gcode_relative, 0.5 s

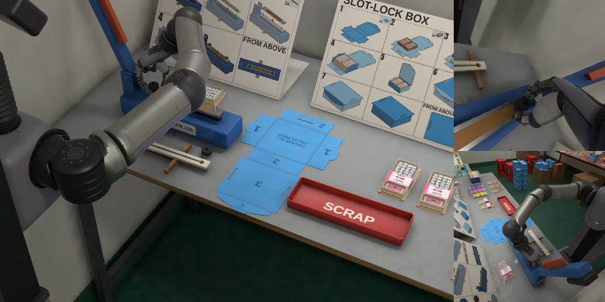R 542 10 99, 0 -1 -100, -46 89 0, 34, tips 12 16 104, 20 62 105, 6 63 106, -8 34 55. Camera -685 -938 1239, 64 39 -67, 49 -87 -3

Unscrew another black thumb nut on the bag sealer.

G91 G1 X0.5 Y-0.8 Z-0.8 A-0.3 B-0.4 C-44.9 S34.0
